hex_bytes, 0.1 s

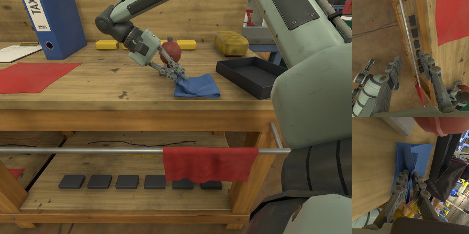R 16 213 517, 76 65 0, 65 -76 0, 10. L -484 60 253, 0 94 35, 1 -34 94, 44. Camera 1107, 0 58 82, 100 0 0

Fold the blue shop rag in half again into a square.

800800800800800800C538008008008008008009EA
